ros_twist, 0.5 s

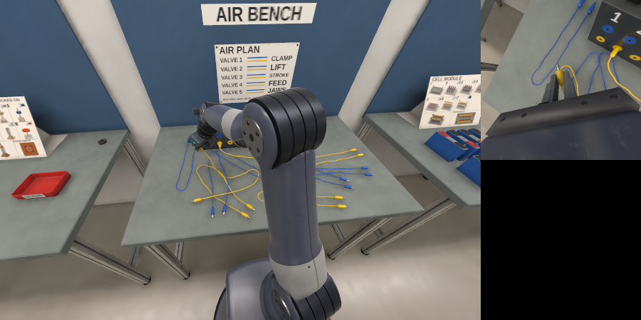R 579 255 169, 33 36 -87, 73 -69 -1, 13. Base. Camera 21 145 657, 69 -8 -72, -11 -99 0

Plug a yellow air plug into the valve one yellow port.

twist: {linear: {x: 0.159, y: -0.040, z: -0.150}, angular: {x: 0.00, y: -0.03, z: -1.21}}
gripper: {position: 0.000}
cmd_vel: {linear: {x: 0.000, y: 0.000}, angular: {z: 0.000}}
